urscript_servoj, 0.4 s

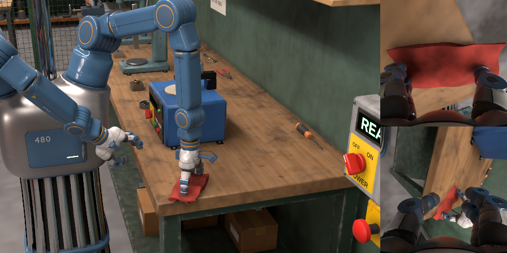R joints -8 79 22 114 -45 -5 -49, 250 211 957, -24 66 -71, -24 66 71, 39, tips 0 -18 116, 15 44 118, -15 44 118. L joints 28 55 -19 111 -7 4 118, 330 398 879, 1 0 -100, 85 -53 1, 111, tips 0 63 119, 15 -70 117, -15 -71 117. Torso joints 363. Camera 1710 8 1682, -88 25 -40, 27 96 0
servoj([-0.1400, 1.3847, 0.3854, 1.9898, -0.7912, -0.0902, -0.8465]) # right
rq_move(168) # right
set_thumb([0.000, -0.018, 0.116]) # right
set_index([0.015, 0.044, 0.118]) # right
set_middle([-0.015, 0.044, 0.118]) # right
servoj([0.4855, 0.9537, -0.3247, 1.9316, -0.1279, 0.0628, 2.0602]) # left
rq_move(8) # left
set_thumb([0.000, 0.063, 0.119]) # left
set_index([0.015, -0.070, 0.117]) # left
set_middle([-0.015, -0.071, 0.117]) # left
set_torso([0.363])

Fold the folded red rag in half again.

servoj([-0.1405, 1.3835, 0.3849, 1.9916, -0.7908, -0.0914, -0.8469]) # right
set_thumb([0.000, -0.019, 0.117]) # right
set_middle([-0.015, 0.044, 0.117]) # right
servoj([0.4519, 0.9419, -0.3495, 1.9405, -0.1184, 0.0821, 2.0684]) # left
rq_move(11) # left
set_thumb([0.000, 0.061, 0.119]) # left
set_index([0.016, -0.070, 0.117]) # left
set_middle([-0.014, -0.070, 0.117]) # left
